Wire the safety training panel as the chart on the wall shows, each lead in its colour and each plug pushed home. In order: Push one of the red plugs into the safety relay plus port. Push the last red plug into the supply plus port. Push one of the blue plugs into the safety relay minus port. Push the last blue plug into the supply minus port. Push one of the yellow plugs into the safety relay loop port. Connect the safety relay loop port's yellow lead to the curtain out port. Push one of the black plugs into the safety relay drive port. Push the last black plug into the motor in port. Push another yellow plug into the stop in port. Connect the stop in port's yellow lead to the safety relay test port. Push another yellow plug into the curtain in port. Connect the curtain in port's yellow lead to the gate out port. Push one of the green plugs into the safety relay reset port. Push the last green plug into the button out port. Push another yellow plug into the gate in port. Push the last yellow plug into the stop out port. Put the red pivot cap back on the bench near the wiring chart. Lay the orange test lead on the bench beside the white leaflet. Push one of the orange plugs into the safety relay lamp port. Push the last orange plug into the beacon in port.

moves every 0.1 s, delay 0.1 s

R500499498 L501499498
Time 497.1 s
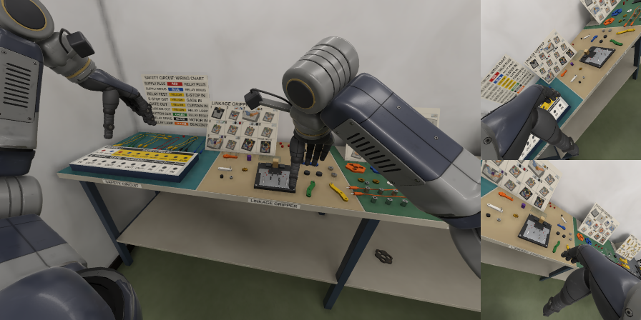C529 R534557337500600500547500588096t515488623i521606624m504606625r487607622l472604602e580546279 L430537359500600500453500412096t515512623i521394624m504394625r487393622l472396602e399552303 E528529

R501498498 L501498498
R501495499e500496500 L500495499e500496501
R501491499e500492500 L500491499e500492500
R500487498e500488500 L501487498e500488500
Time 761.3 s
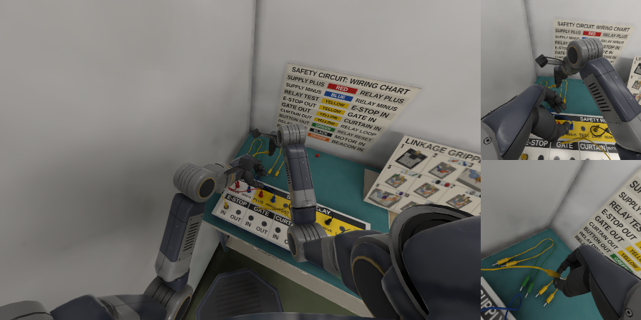C552 R530637374491600501511500599001t515536624i516559626m507545562r490543556l478542551e545628283 L516615321564577495491500400025t515473624i524434625m506433625r490460566l478461559e457632248 E489552

R484461510500500502500
R485460508500500505500
R488459505501499508500
R491459502502499510500
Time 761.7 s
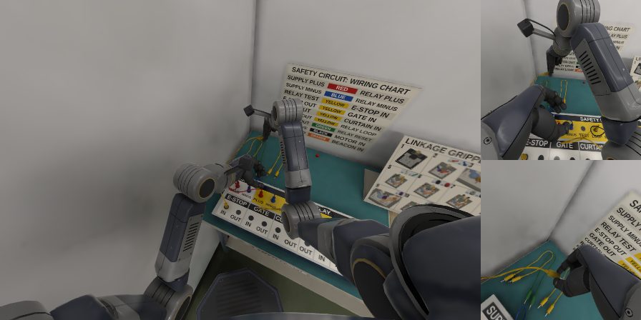C552 R524622378486599501511500599001t515536624i516559626m507545562r490543556l478542551e542623292 L516615321564577494491500400025t515473624i524434625m506433625r490460566l478461559e457632248 E489552

R495458497502500512500
R499458492501500513500
R506464484501499515500
R512474476502499517500
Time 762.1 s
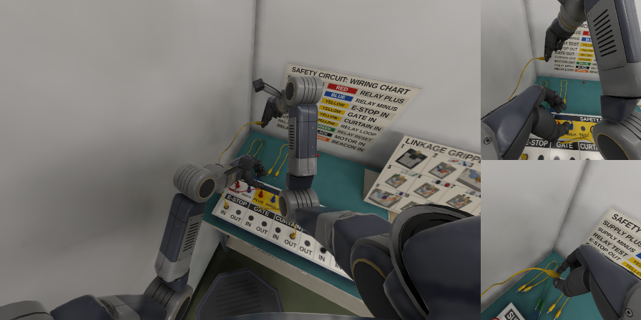C552 R522603376468595503510500599001t515536624i516559626m507545562r490543556l478542551e541617300 L516615321564577494491500400025t515473624i524434625m506433625r490460566l478461559e457632248 E489552

R517493469502499516500
R520510466501499514500 L501499501
R519523469500499512500 L507498514
R516531473500499510500 L513498528
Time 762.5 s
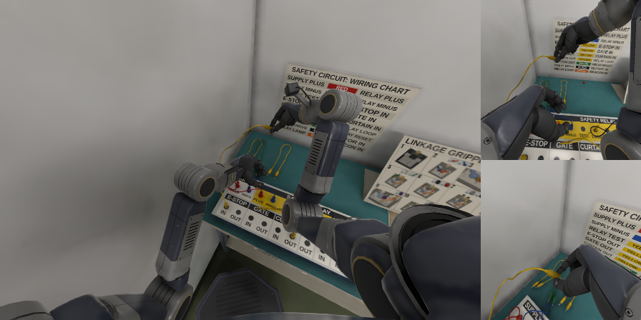C552 R530604362445583505509500600001t515536624i516559626m507545562r490543556l478542551e544625290 L517615324564577494491500400025t515473624i524434625m506433625r490460566l478461559e459632251 E489552

R513535477501500508500 L516499536
R510537479501500507500 L517499537
R508538481500499506500 L516499532
R506537483500499505500 L512500525
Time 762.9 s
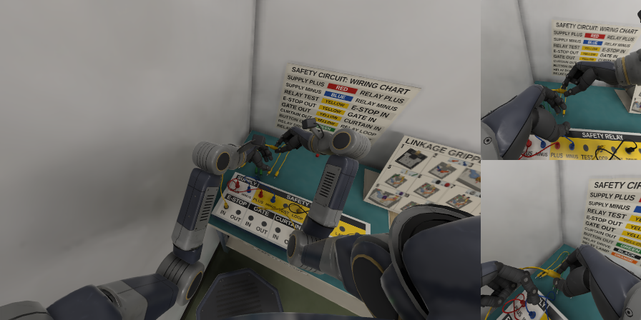C552 R534620352436576505509500600001t515536624i516559626m507545562r490543556l478542551e546633269 L524615340564577494491500400025t515473624i524434625m506433625r490460566l478461559e465626262 E489552

R504533486500500504500t502509497 L506501514
R503527489500500503500
R501515493
R500505497
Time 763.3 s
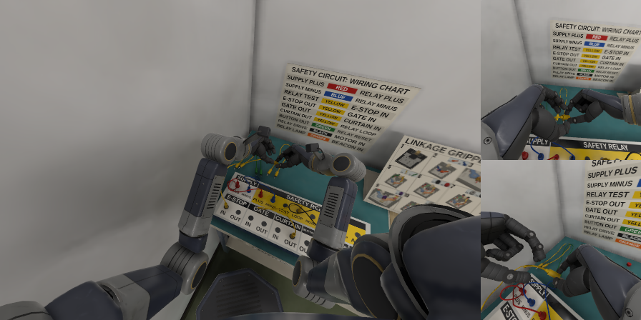C552 R536631348432573505508500600001t516536624i516559626m507545562r490543556l478542551e546635258 L526615344564577494491500400025t515473624i524434625m506433625r490460566l478461559e466625264 E489552

hold
hold
hold
hold
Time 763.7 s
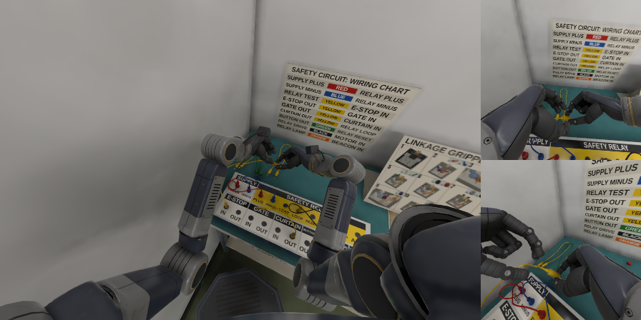C552 R536632348432573505508500600001t516536624i516559626m507545562r490543556l478542551e547635257 L526615344564577494491500400025t515473624i524434625m506433625r490460566l478461559e466625264 E489552

hold
hold
hold
R499499499
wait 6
L499505505500500499500
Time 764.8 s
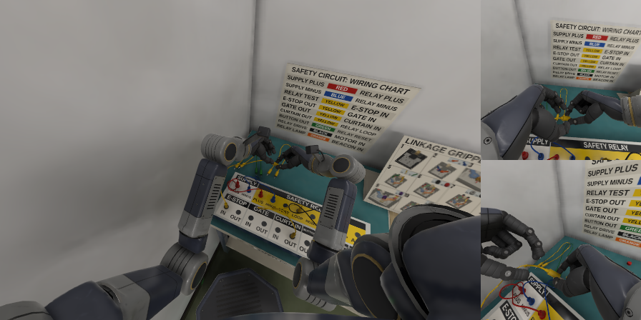C552 R536632348432573505508500600001t516536624i516559626m507545562r490543556l478542551e547635257 L526615344564577494491500400025t515473624i524434625m506433625r490460566l478461559e466625264 E489552

L500512511500499497500
L500515509500499497500
L501517505500500498500
L503518501
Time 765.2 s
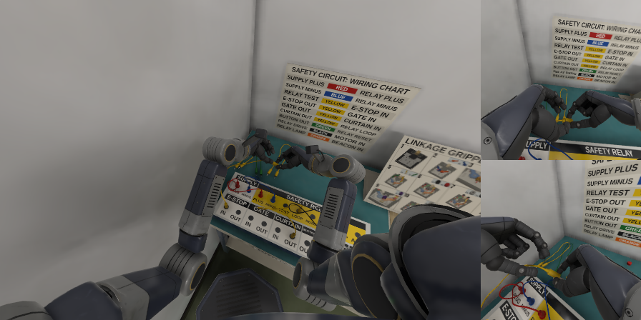C552 R536632348432573505508500600001t516536624i516559626m507545562r490543556l478542551e547635257 L526621348566575495492500400025t515473624i524434625m506433625r490460566l478461559e465625263 E489552

L505518498
Rt500508498 L506516498
L505512498t500497500i500504500m500504500
L504508498t500496500i500505500m500505500
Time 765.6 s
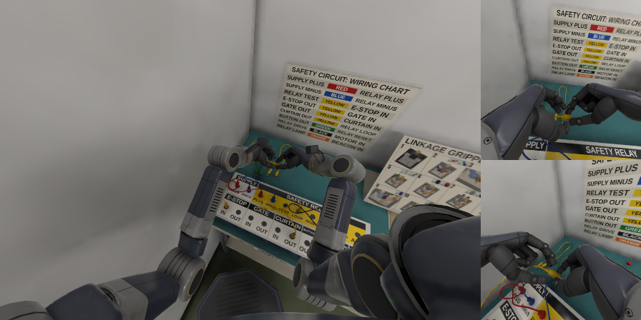C552 R536632348432573505508500600001t516536624i516559626m507545562r490543556l478542551e547635257 L529628348567574495492500400025t515473624i524434625m506433625r490460566l478461559e464627261 E489552

L502503499i500505500m500505500
L501500499t500497500i500505500m500505500
Lt500497500i500505500m500505500
Lt500497500i500505500m500505500
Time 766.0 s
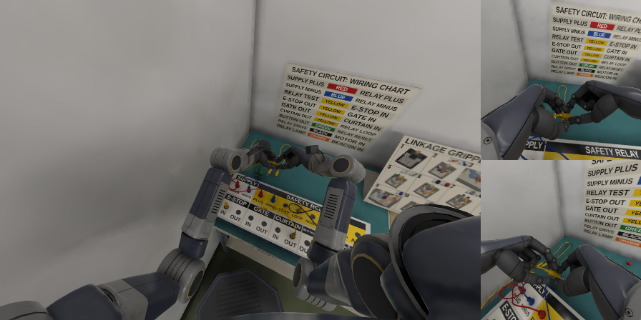C552 R536632348432573505508500600001t515536624i516559626m507545562r490543556l478542551e547635257 L530630348567574495492500400012t515468624i524441626m506441625r490460566l478461559e464627260 E489552

Lt500497500i500506500m500505500
Lt500497500i500506500m500505500
Lt500498500i500500499m500505499
Lt500494498i499505498
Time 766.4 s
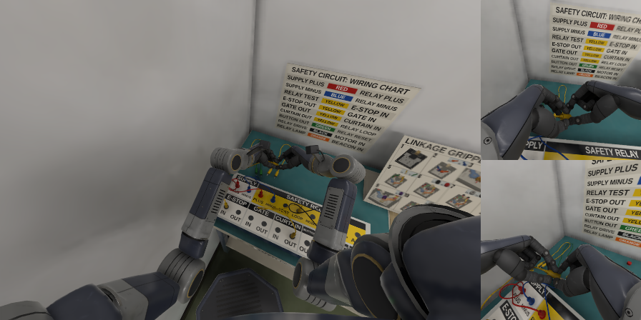C552 R536632348432573505508500600001t515536624i516558626m507545562r490543556l478542551e547635257 L530630348567574495492500400007t515467624i524445626m506445626r490460566l478461559e464627260 E489552

Lt501487496i498508497m500507497r500500497l501500498
Lt501487496
Lr500500497l501499497
Lr500500497
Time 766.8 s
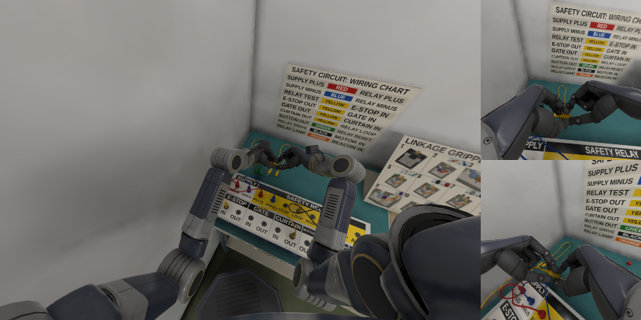C552 R536632348432573505508500600001t515535625i516558626m507545562r490543556l478542551e547635257 L530630348567574495492500400005t515465624i524446626m507446626r490460563l479461557e464627260 E489552

Ll501500498
Lr500500497l500500498
L499499498
Lr500499497l500500498
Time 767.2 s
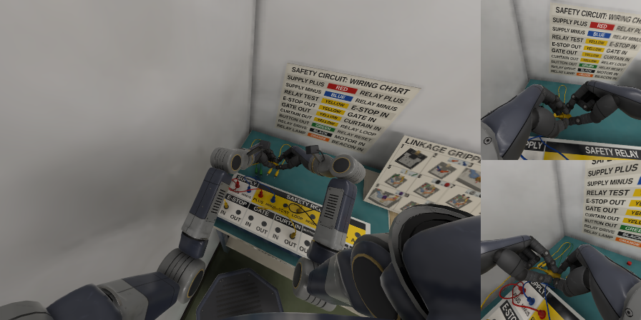C552 R536632348432573505508500600001t515535625i516558626m507545562r490543556l478542551e547635257 L530630348567574495492500400005t515465624i524446626m507446626r490460560l479460554e464627260 E489552

hold
Lr500499498l500499498
hold
Rt502505498i501495498 Lr499499498l500499498
Rt500501500i500499500
Rt500499500i500501500
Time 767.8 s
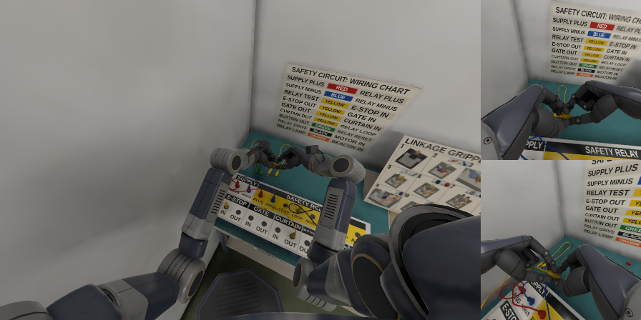C552 R536632348432573505508500600002t515535625i516558626m507545562r490543556l478542551e547635257 L530630348567574495492500400005t515465624i524446626m507446626r490459557l478459552e464627260 E489552

Rt500498500i500503500
Rt500497500i500504500
Rt500495500i499507500m500500502r500499501l500499501
Rt500495500r500499502l500500503
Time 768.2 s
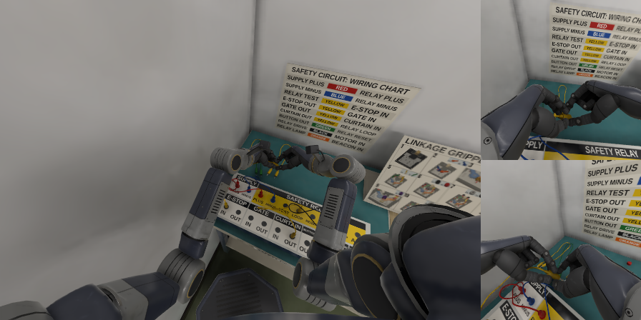C552 R536632348432573505508500600007t515531625i516562626m507545562r490543556l478542551e547635257 L530630348567574495492500400004t515465624i524446626m507446626r490458556l478459551e464627260 E489552

Rm500499507r500498506l500499504
Rt500499500m499499508r500499504l501498506
Rm499499507r500497504
R500498499m499501503r500498503l500500502
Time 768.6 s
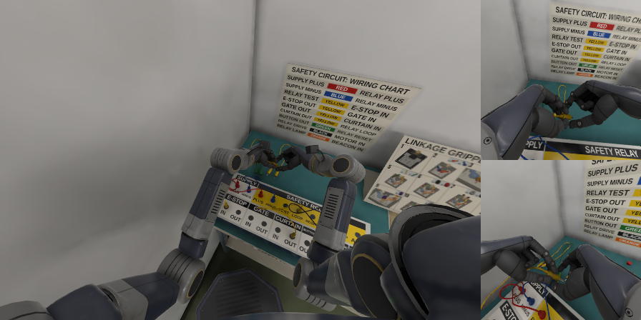C552 R536632348432573505508500600013t515527625i515566626m507544569r490541561l478541555e547635257 L530630348567574495492500400004t515465624i524446626m507446626r490458556l478459551e464627260 E489552

R503495498m500500502r500499503l500500502
R507492498m500500502
R510487498r500500502
R514486496500502499500m500500502r500501502
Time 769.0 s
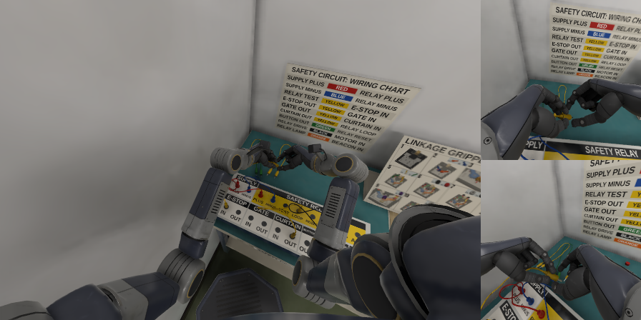C552 R538629348432573505508500600012t515528625i515566626m506544573r490539564l478540559e547635260 L530630348567574495492500400004t515465624i524446626m507446626r490458556l478459551e464627260 E489552

R519493490499506495500l501499501
R524500484498509492500 L499498497500499502500
R532503479497508492500 L499493494500499507500
R538503476497506494500 L501490490500498512500
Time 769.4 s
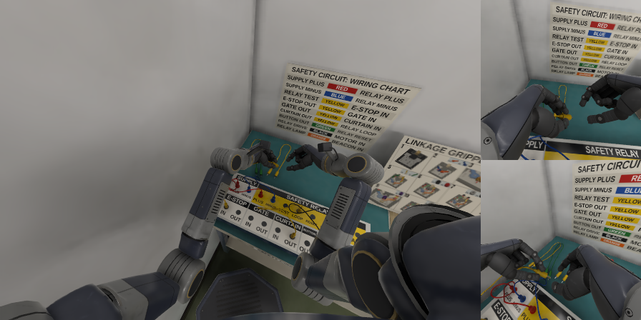C552 R547627344438578510517501599012t515528625i515566626m506544574r490540566l479539560e547635259 L530630348566575495493500400004t515465624i524446626m507446626r490458556l478459551e464627260 E489552

R540503475498505495500 L506491486500497515500
R540504475498505495500 L511493482500497517500t501486495i498508497m499507496r500499500l500499500
R540504476498504496500 L515495479500498518500t501484495i498509497m499508496
R540504476499503496500 L517495477500498518500t502482494m499509495
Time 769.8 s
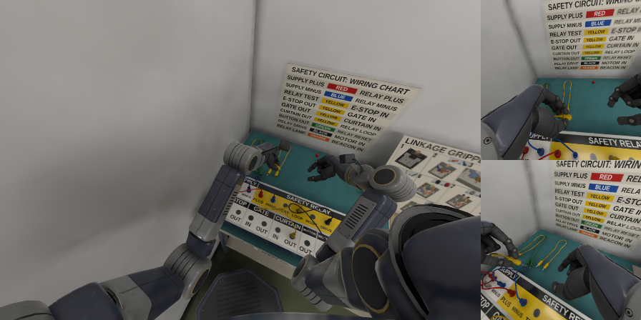C552 R565629334446583512526503597012t515528625i515566626m506544574r490540566l479539560e547635258 L532627342548588497496498400004t515465624i524446626m507446626r490458556l478459551e468625263 E489552

R540504475499504496500 L518496476500497517500
R540504475499504497500 L518498476500497517500i497509496
R540504476498503497500 L517501477500497518500
R540504476498503496500 L515504479500497518500
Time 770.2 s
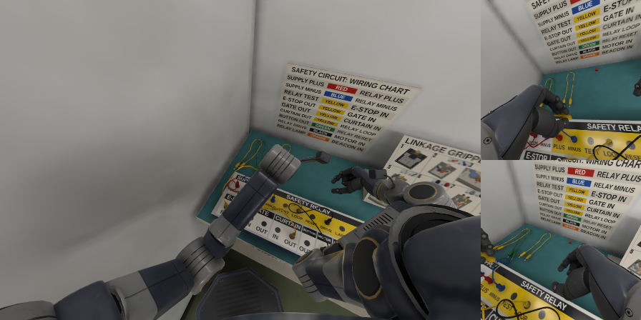C552 R583632323451586514532503595012t515528625i515566626m506544574r490540566l479539560e549634262 L539626332523597498501498400003t515464624i525447626m506446626r490457556l478458551e477620265 E489552

R540504476499504496500 L514507482499498517500t501485495i498508497m499508496
R540503476499504496500 L511512484500498517500t501484495i498509497
R540503475498503496500e524495510 L509519487500497517500t501485495i498508497
R539504475498503496500e527496501 L507527491500497515500t501488497i498507498m500506497
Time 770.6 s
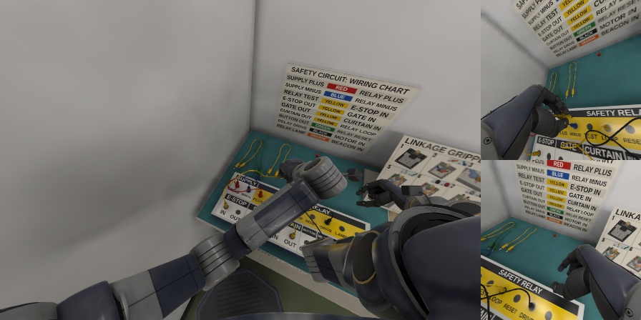C552 R604634312457589515538503593012t515528625i515566626m506544574r490540566l479539560e559632271 L545631324493600499506499400003t515464624i525447626m506446626r490457556l478458551e487612266 E489552

R540504475499504496500e526496499 L504534494500499510500
R540504476499504496500e525494501 L501538496500500505500t501488496
R539504476498505496500 L499535497
R538504476498505495500 L499528498t501487496i497507497
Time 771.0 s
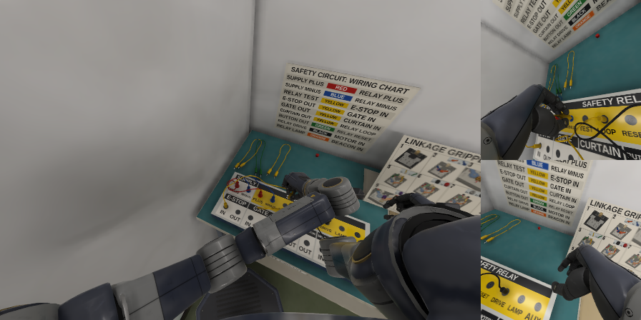C552 R623636301463591515543503590012t515528625i515566626m506544574r490540566l479539560e570629272 L546646322479598498509500400003t515465624i525447626m506445626r490457556l478458551e488613264 E489552

R537504477498506494500 L499521499t501488496
R533504479498507493500 L499514499t501487496m500508497
R526504483497508492500
R517503488497508492500 L499501499
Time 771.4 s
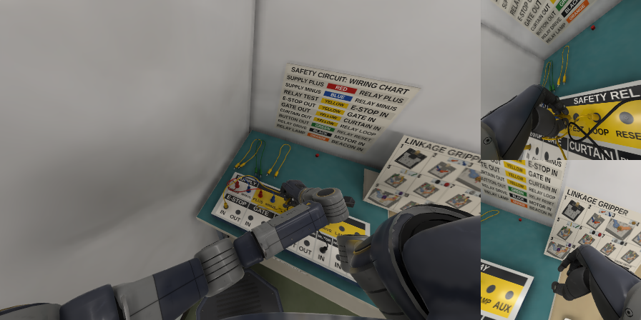C552 R638639293471594516551501586012t515528625i515566626m506544574r490540566l479539560e577627271 L546654322479598498509500400004t515465624i524447626m506445626r490457556l478458551e487614263 E489552

R507501494498505495500
hold
hold
hold
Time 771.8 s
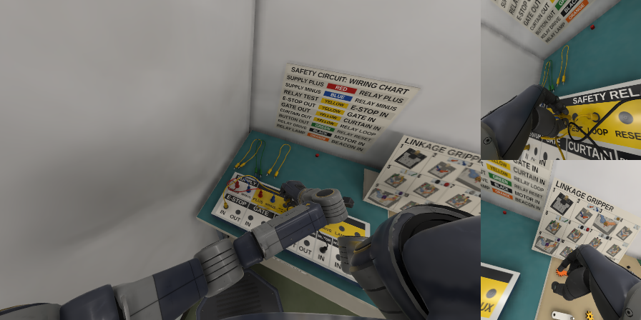C552 R643640290479597515557500582012t515528625i515566626m506544574r490540566l479539560e576627271 L546655322479598498509500400004t515465624i524447626m507446626r490457556l478458551e487614263 E489552

L500502498501500498500
L501505499502500496500
L499506500
L497504501
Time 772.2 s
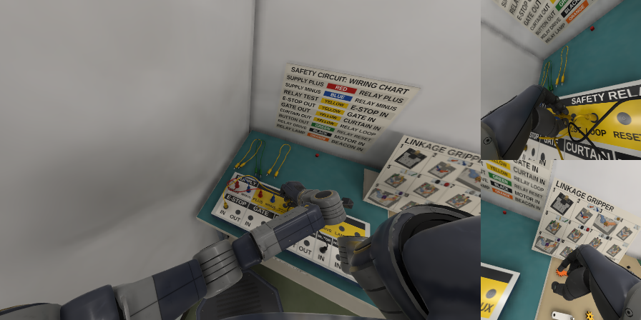C552 R643640290479597515557500582012t515528625i515566626m506544574r490540566l479539560e576627271 L546657322483598500509501400004t515465624i524447626m507446626r490457556l478458551e486616263 E489552

L496503501
L496502501
L497502500
L498502498
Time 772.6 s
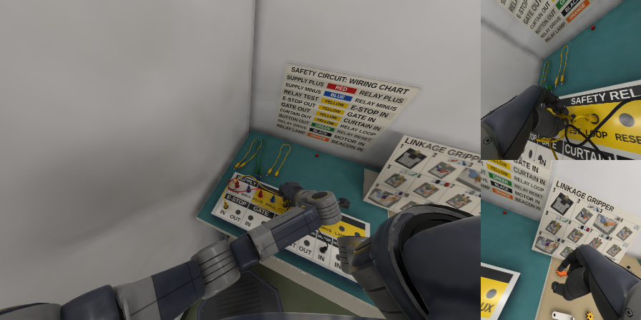C552 R643640290479597515557500582012t515528625i515566626m506544574r490540566l479539560e576627271 L545658323483599500509501400004t515465624i524447626m507446626r490457556l478458551e485616263 E489552

L499503498t501486496i498508497m499508496
L500503498
Lt502485495i498509497m499509495
Lt502483494m499510495
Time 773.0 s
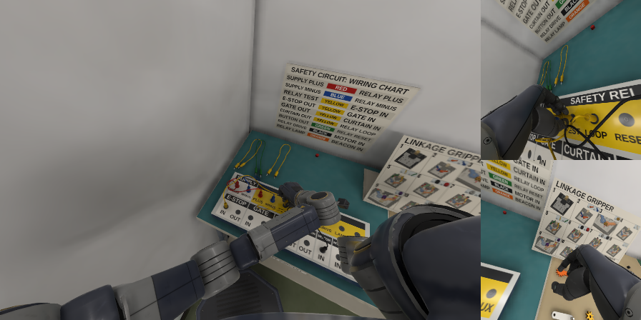C552 R643640290479597515557500582012t515528625i515566626m506544574r490540566l479539560e576627271 L546659323483599500508501400003t515465625i524447626m506446626r490457556l478458551e485616263 E489552

Lt502481493i498510496
hold
Lt502482494
L498503498t502484494
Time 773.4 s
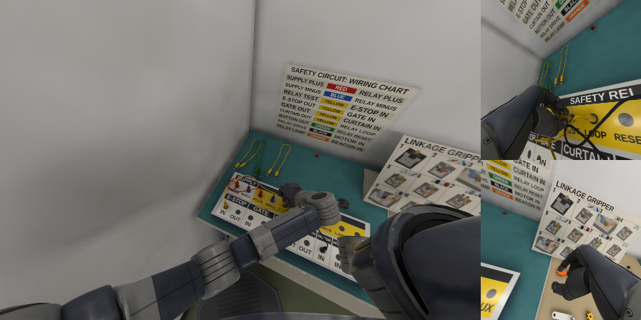C552 R643640290479597515557500582012t515528625i515566626m506544574r490540566l479539560e576627271 L546659323483599500508501400002t514464624i525448626m505446626r490457556l478458551e485616263 E489552

L498504498
L498506498t502485495i497507497m500509495
L497508498
L498507498m500509496
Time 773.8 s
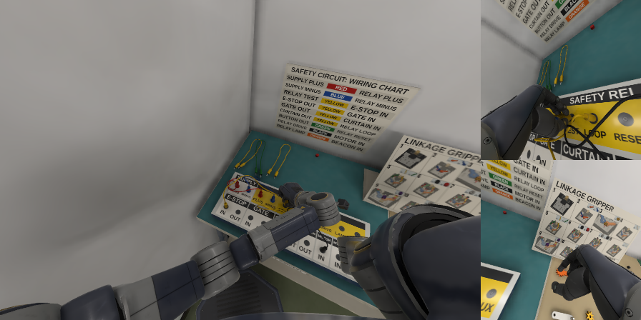C552 R643640290479597515557500582012t515528625i515566626m506544574r490540566l479539560e576627271 L546660323483599500508501400002t514464624i524448625m505446626r490457556l478458551e485617262 E489552

Lt502486495m500508496
L498502499t502490497i499504498m500505497r500500502l500501501
L499498499t501498499i500497499m501498498r500501504l501503503
L499493498t501503500i500491500m501494499r500501506l501502505
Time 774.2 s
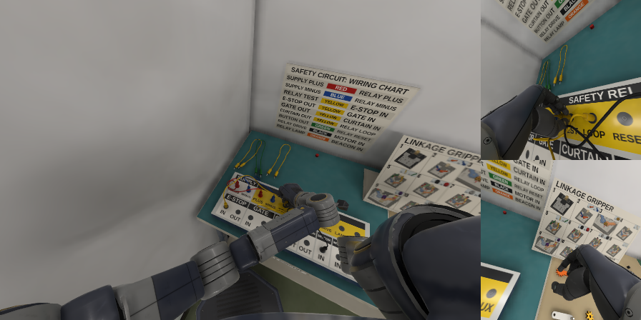C552 R643640290479597515557500582012t515528625i515566626m506544574r490540566l479539560e576627271 L546660323483599500508501400003t514464624i524448626m505445626r490457556l478458551e485617263 E489552

R499499499 L499489497t501504500i500492500m501494499r500501504
L499491497i500493500m500495500l500500503
Li500498500m500498500r500500502
Lr500500502l500500502
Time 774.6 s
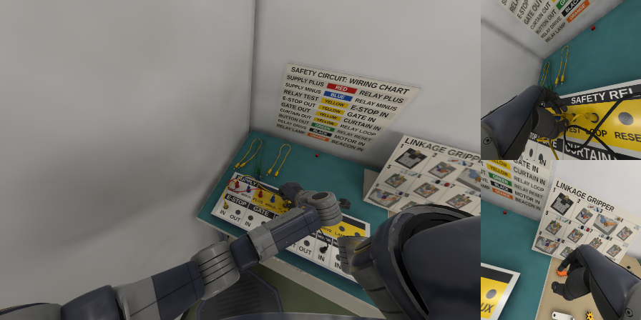C552 R643640290479597515557500582012t515528625i515566626m506544574r490540566l479539560e576627271 L545657322483599500509501400014t515467624i524439625m506439625r490459562l478460556e485616262 E489552

Lt500496500i500504500m500504500r500501504l501500503
Li500505500
Li500505500m500504500
Lt500497500i500505500m500505500
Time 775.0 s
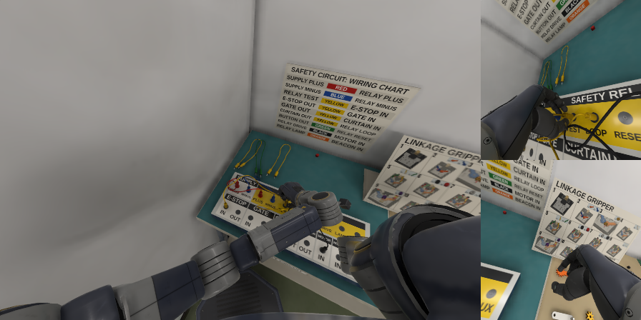C552 R643640290479597515557500582012t515528625i515566626m506544574r490540566l479539560e576627271 L545657322483599500509501400009t515465624i524441625m506441625r490460566l479461559e485616262 E489552

Lt500497500i500505500
Lt500497500i499502500m500505500
Lt500498500i499500499m500505500
Li499503499m500501499
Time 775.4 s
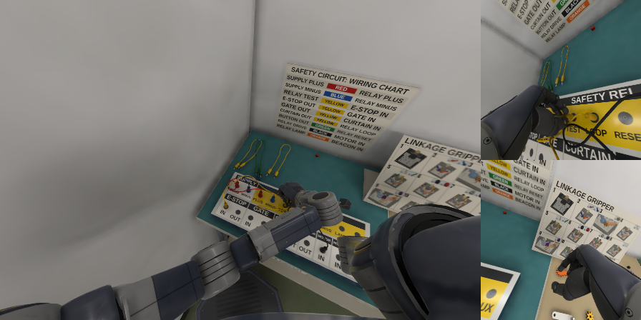C552 R643640290479597515557500582012t515528625i515566626m506544574r490540566l479539560e576627271 L546657322483599500509501400003t515463624i524445626m506445625r490460566l479461560e485616262 E489552

Lt500493498i499506499m500503498r500500499l500500499
Lt501488496i499508498m499505497r500500497l500500497
Lt501491497i499506498m500505498
L499501498t501490497i499506498r500500497l501500497
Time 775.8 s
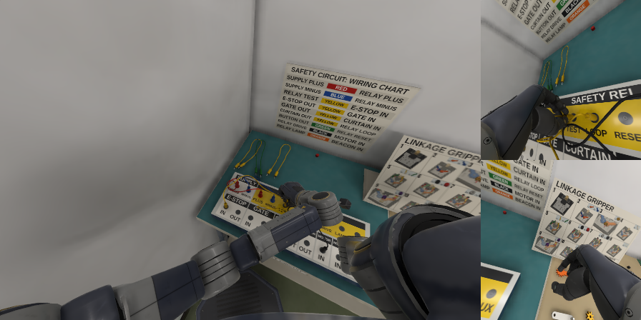C552 R643640290479597515557500582012t515528625i515566626m506544574r490540566l479539560e576627271 L546657322483599500509501400001t515462624i524446626m506446625r490460565l479461559e485616262 E489552

L498503498t501490497i498506498m500505498r500500497l501499498
L498507498t501488496i498507497m499506497l501499498
L497510498i498508497r500500497l500500498
L496513497t501491497i498506498m500505498l500500498
